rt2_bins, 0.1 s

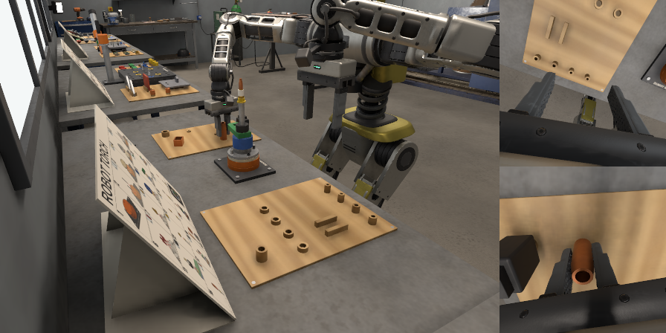R 385 -239 813, 0 0 -100, 98 18 0, 24. L 371 287 1010, 0 0 -100, 17 -99 0, 70. Base. Camera 814 836 1236, -40 -81 -44, -89 45 -2

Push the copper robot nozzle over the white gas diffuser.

0 128 131 136 128 128 128 255 128 128 128 128 128 128 94 128 128 128
